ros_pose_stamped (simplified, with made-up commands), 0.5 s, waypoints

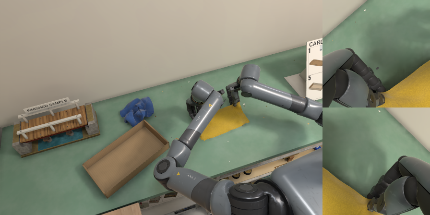R 588 -109 51, -30 1 -95, 95 -1 -30, 0, tips 16 39 125, 24 51 125, 6 51 125, -13 48 121. L 593 78 51, -31 1 -95, -95 2 31, 0, tips 15 -37 123, 24 -50 125, 6 -51 125, -13 -48 120. Camera -50 464 1027, 60 -19 -77, -38 -92 -7
right_pose: {position: {x: 0.5882, y: -0.1090, z: 0.0508}, orientation: {x: -0.704, y: -0.693, z: 0.106, w: 0.111}}
right_gripper: {position: 0.0000}
right_thumb: {thumb_x: 0.0160, thumb_y: 0.0386, thumb_z: 0.1246}
right_index: {index_x: 0.0238, index_y: 0.0514, index_z: 0.1252}
right_middle: {middle_x: 0.0056, middle_y: 0.0511, middle_z: 0.1251}
right_ring: {ring_x: -0.0126, ring_y: 0.0479, ring_z: 0.1212}
left_pose: {position: {x: 0.5928, y: 0.0784, z: 0.0507}, orientation: {x: 0.690, y: -0.707, z: -0.114, w: 0.107}}
left_gripper: {position: 0.0000}
left_thumb: {thumb_x: 0.0154, thumb_y: -0.0371, thumb_z: 0.1235}
left_index: {index_x: 0.0237, index_y: -0.0503, index_z: 0.1248}
left_middle: {middle_x: 0.0056, middle_y: -0.0506, middle_z: 0.1248}
left_ring: {ring_x: -0.0126, ring_y: -0.0475, ring_z: 0.1205}

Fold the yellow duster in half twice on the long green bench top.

right_pose: {position: {x: 0.6335, y: -0.1091, z: 0.0315}, orientation: {x: -0.700, y: -0.683, z: 0.143, w: 0.148}}
right_thumb: {thumb_x: 0.0183, thumb_y: 0.0584, thumb_z: 0.1176}
right_index: {index_x: 0.0229, index_y: 0.0387, index_z: 0.1203}
right_middle: {middle_x: 0.0056, middle_y: 0.0459, middle_z: 0.1224}
right_ring: {ring_x: -0.0132, ring_y: 0.0485, ring_z: 0.1212}
left_pose: {position: {x: 0.6371, y: 0.0771, z: 0.0311}, orientation: {x: 0.685, y: -0.699, z: -0.148, w: 0.143}}
left_thumb: {thumb_x: 0.0182, thumb_y: -0.0544, thumb_z: 0.1172}
left_index: {index_x: 0.0228, index_y: -0.0388, index_z: 0.1200}
left_middle: {middle_x: 0.0056, middle_y: -0.0461, middle_z: 0.1222}
left_ring: {ring_x: -0.0126, ring_y: -0.0479, ring_z: 0.1205}
